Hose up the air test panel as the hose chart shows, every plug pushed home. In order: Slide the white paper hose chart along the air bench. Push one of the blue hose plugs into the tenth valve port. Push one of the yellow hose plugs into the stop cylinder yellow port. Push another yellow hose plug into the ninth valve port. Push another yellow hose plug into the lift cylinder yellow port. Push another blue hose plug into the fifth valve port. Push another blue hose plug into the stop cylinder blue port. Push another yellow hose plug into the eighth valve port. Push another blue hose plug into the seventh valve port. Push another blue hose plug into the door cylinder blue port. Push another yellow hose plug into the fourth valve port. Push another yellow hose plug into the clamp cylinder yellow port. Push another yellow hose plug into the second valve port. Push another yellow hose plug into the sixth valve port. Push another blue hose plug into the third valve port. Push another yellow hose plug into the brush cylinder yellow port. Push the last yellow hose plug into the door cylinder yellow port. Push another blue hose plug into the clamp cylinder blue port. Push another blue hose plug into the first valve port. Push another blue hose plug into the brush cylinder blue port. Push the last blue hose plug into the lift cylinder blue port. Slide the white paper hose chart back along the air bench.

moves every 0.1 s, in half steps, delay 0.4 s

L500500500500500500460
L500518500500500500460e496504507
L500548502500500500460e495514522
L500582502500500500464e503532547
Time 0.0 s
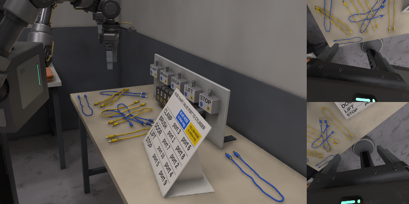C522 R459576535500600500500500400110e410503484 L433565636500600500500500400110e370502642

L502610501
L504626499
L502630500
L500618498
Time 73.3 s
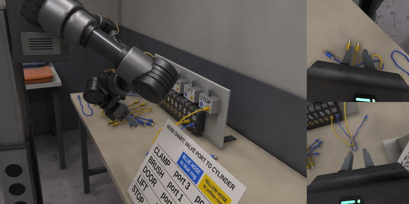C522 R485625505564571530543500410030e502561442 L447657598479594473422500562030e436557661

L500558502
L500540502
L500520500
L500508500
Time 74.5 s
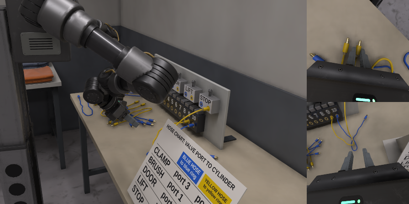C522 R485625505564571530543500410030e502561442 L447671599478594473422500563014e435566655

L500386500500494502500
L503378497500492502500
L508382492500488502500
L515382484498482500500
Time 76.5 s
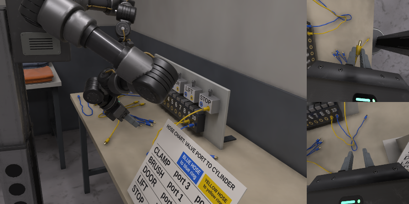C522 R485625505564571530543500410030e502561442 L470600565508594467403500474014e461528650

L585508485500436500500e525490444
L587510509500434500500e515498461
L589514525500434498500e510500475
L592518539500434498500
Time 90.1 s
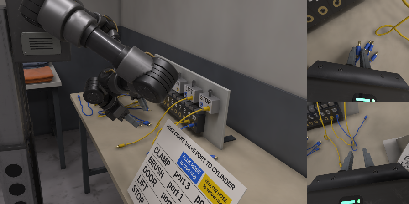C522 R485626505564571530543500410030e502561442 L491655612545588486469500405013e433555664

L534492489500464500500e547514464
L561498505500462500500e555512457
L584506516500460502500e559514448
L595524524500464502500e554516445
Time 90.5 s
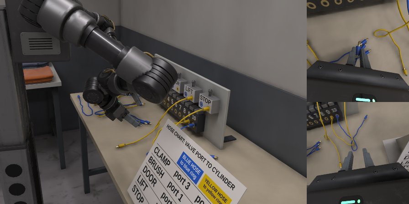C522 R485625505564571530543500410030e502561442 L484647608547588500501500400013e430555665

L596538530500470500500e547518447
L584540531500480500500e536516456
L564534527500488500500e526512465
L547524521e518506475
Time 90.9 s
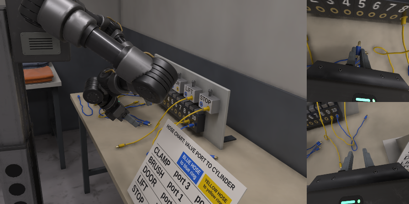C522 R485625505564571530543500410030e502561442 L499648610545588513529500404013e441558656

L531516515501498498500
L516506508
hold
hold
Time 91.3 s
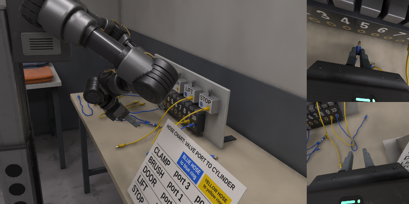C522 R485626505564571530543500410030e502561442 L516656616542589520542500409013e450561646

hold
hold
hold
L500500500
L504500501
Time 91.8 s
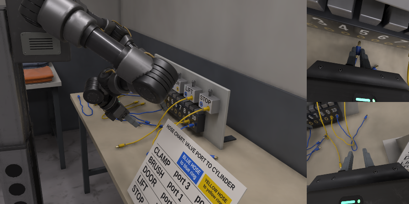C522 R485625505564571530543500410030e502561442 L519657617543588520542500409013e451562644

L508502500
L511502501
L511500501
L509498502
L509500504
L510500506
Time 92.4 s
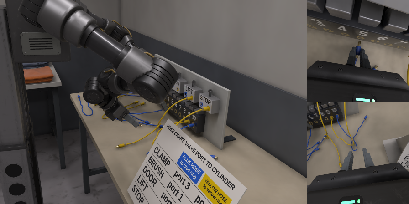C522 R485625505564571530543500410030e502561442 L520658617543588520542500409013e451562643

L509498504
L511498503
L516498504
L517500504
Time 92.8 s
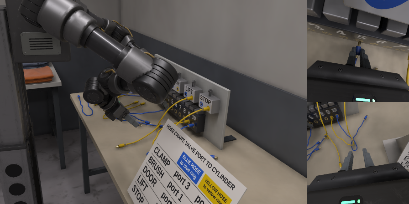C522 R485625505564571530543500410030e502561442 L522658618543588520542500409013e452562642

L518500506
L516500504
L518500506
L522502507500500498500
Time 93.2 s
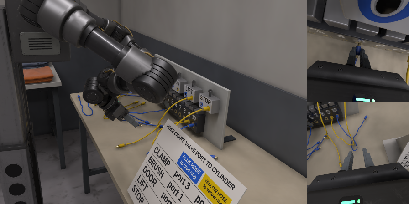C522 R484625505564571530543500410030e502561442 L524657619542588520543501409013e453562641

hold
hold
L510502500
L504500499
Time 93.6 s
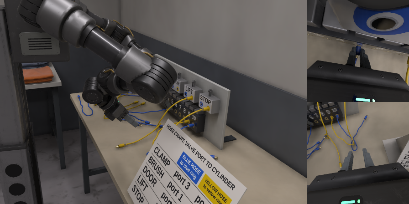C522 R484625505564571530543500410030e502561442 L525657620542589520542501409013e454562640

L503500497
hold
hold
L500500500500500500500
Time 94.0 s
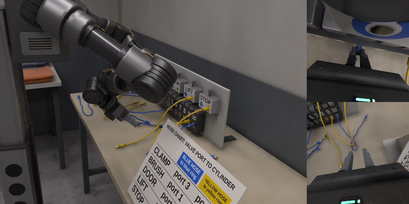C522 R484625505564571530543500410030e502561442 L525657620542589520542501409014e454562640

hold
hold
hold
hold
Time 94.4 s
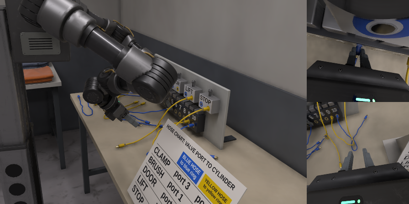C522 R485625505564571530543500410030e502561442 L525657620542589520542501409014e454562641

hold
hold
hold
L498500500500500500516
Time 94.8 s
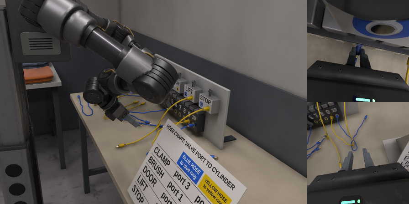C522 R485625505564571530543500410030e502561442 L525657620542589520542501409014e454562641

hold
hold
hold
hold
L495488495501500498500
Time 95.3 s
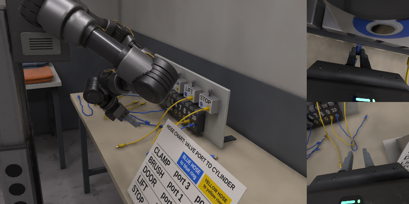C522 R485625505564571530543500410030e502561442 L525657620542589520542501409014e454562641

L483472488502502493500
L466446480502504491500
L448420474503506489500e473472550
L440404467505512488500e474466552
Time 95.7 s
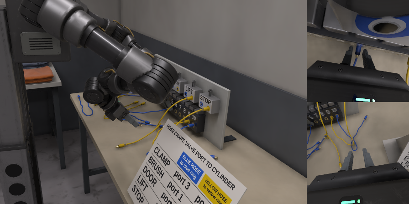C522 R485625505564571530543500410030e502561442 L525657620542588520542501409030e454562641

L436402464505518488500e474466546
L442416465503526489500e470468545
L452438464503536489500e464470548
L467462465502540491500
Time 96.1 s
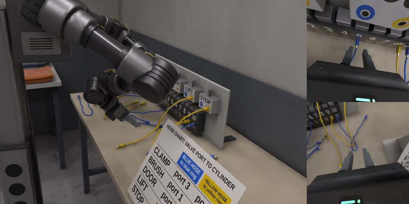C522 R485625505564571530543500410030e502561442 L516643615549585521539500408030e449558649

L485484463501538494500
L499506455501540494500
L507526445499540496500
L506556451499538496500e495528489
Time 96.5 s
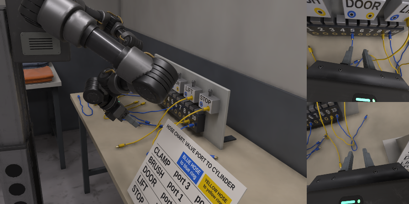C522 R485626505564571530543500410030e502561442 L504627607560579511517500401030e442551659

L503588462500534498500
L501600479500524498500
L500596492498514499500
L497576497498508499500e498538476
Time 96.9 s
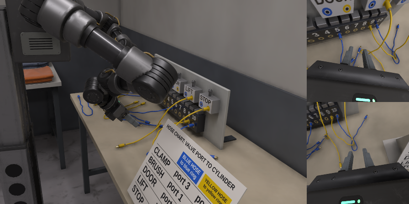C522 R485625505564571530543500410030e502561442 L504630597563577492488500401030e438552662

L496554499500506500500
L498530499
L498512499
hold
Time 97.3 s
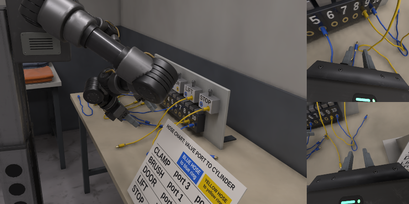C522 R485625505564571530543500410030e502561442 L504650593562577482473500404030e437562657

hold
L504504501500500500489
L526524498500498500500
L548542492500496500500
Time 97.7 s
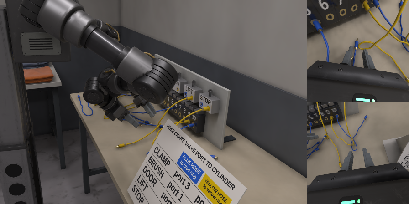C522 R485626505564571530543500410030e502561442 L504656593561577481471500404030e437565654

L541540492
L525532494
L510528498
L500526498
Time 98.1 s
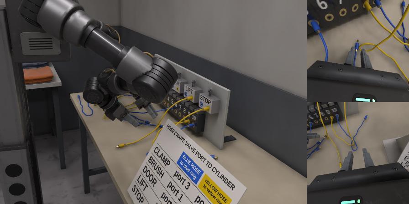C522 R485625505564571530543500410030e502561442 L508659592561577482472500404019e438567652

L496522501
L500514500
L501508498
L499504496500500500511e505500495
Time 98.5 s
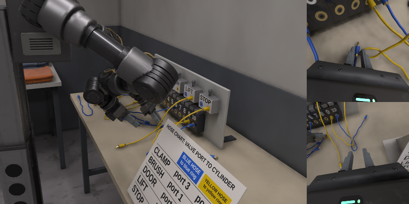C522 R485625505564571530543500410030e502561442 L513667591561577482472500404019e441573644

L497504495e505500495
L496506493
hold
hold
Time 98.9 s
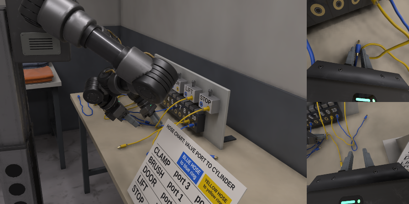C522 R485625505564571530543500410030e502561442 L513669591562577482473500404018e441574643

hold
L496508491
hold
L496508493500500502472
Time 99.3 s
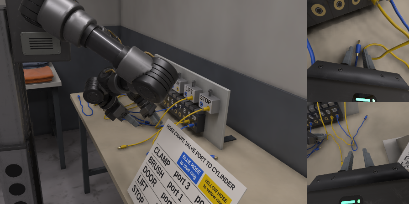C522 R485625505564571530543500410030e502561442 L513669591562576483473500404029e441574643

L497508495
L498508499499502502500
L499508504
hold
hold
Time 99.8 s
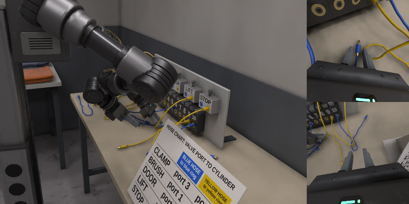C522 R485625505564571530543500410030e502561442 L513669591562576483474501404029e441574643

hold
hold
hold
L500500502500500500500
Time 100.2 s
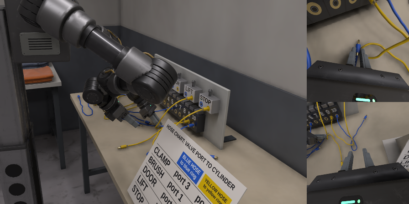C522 R484625505564571530543500410030e502561442 L512669589562576481472499404013e441574643

hold
hold
L500502502
hold
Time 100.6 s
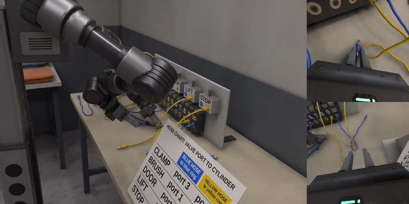C522 R485625505564571530543500410030e502561442 L512669589562576481472498404013e441574643

R500500498 L502502500
L500500500500500500500
hold
hold
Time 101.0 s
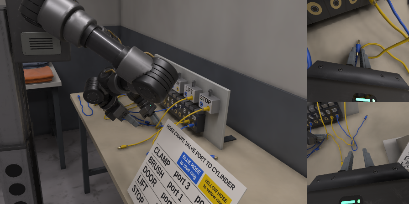C522 R485625505564571530543500410030e502561442 L512669590562576480472498404013e441574643

hold
hold
L500500500500500500514
L500500500500500500507
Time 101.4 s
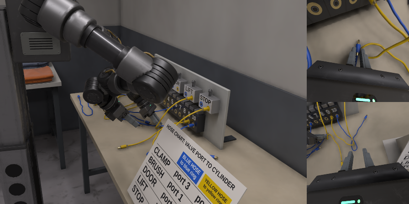C522 R485625505564571530543500410030e502561442 L512669590562576480472498404013e441574643

hold
hold
L502502501
L510506506502498500500
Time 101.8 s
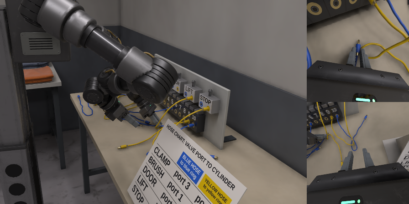C522 R485625505564571530543500410030e502561442 L512669590562576480472498404013e441574643

L515508509504498501500
hold
hold
L510506506
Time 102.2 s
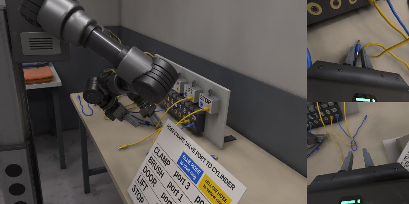C522 R485625505564571530543500410030e502561442 L512669590562576480472498404021e441574643

L510506506503498497479
hold
L508508506502498500500
L506508507
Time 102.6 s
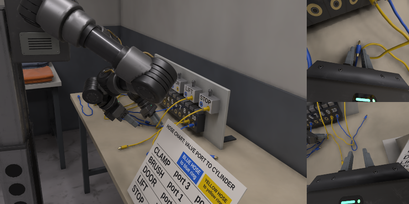C522 R484625505564571530543500410030e502561442 L513669590561577481472499404021e442574642

hold
hold
L492484508
L473460509502496500500
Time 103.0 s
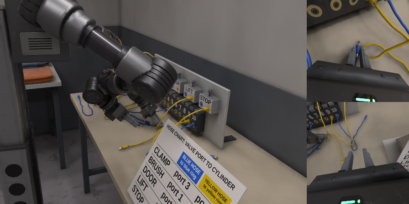C522 R484625505564571530543500410030e502561442 L513669590562576481472499404014e442574642

L450434496500490500500e479472547
L432416482500484500500e476472545
L426414459500482500500e482488525
L433420436500480500500e494508499
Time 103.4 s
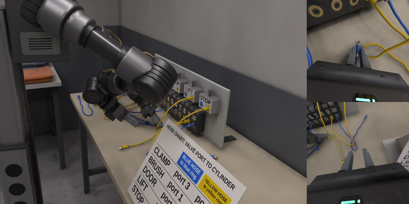C522 R485626505564571530543500410030e502561442 L512667591562577483473500404014e440572646

L443428419500478500500e509524471
L455432408500478500500e520536448
L476428403500476500500e514560424
L503428404502474500500e505576404
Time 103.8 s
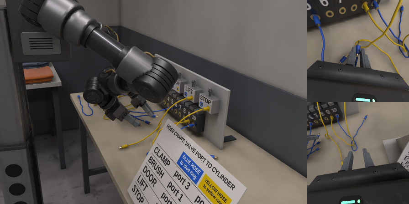C522 R485625505564571530543500410030e502561442 L499652587563577489483500402014e436569652

L539428418502474500500
L570434431500474500500
L597438451500476498500
L613444466500478498500
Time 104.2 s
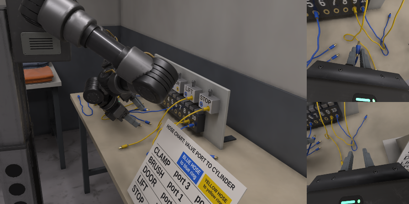C522 R485626505564571530543500410030e502561442 L490636568564577499499499400014e438577643

L621454480500480500500
L623464490500480498500
L623484498500480498500
L619506506500480498500
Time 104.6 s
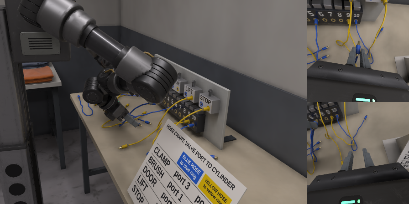C522 R484625505564571530543500410030e502561442 L503621553563577512518500402014e440589619

L597526511500484498500
L569536514500490498500
L545536514500494498500
L525530510
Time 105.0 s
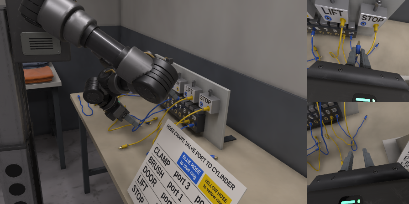C522 R485625505564571530543500410030e502561442 L530615551560577522533500406014e451586601

L512516505
L504504501
hold
hold
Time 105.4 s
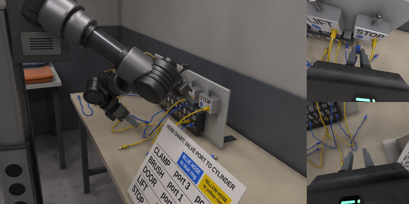C522 R485626505564571530543500410030e502561442 L546622554558577527542501409014e457581592

hold
hold
hold
hold
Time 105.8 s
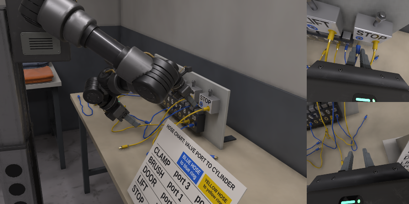C522 R485625505564571530543500410030e502561442 L548624554558576527542500409014e458581591

L503502503
L505504505
L507502504
L509500504
L509500504
R500500500 L507500504
L508498506
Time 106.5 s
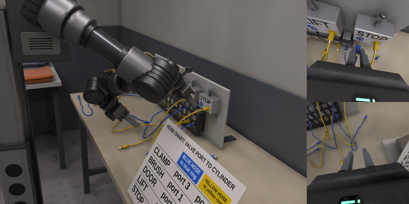C522 R485625505564571530543500410030e502561442 L548624555558577527542500409014e458580591

L510498508
L513500509
L515502509
L515502509
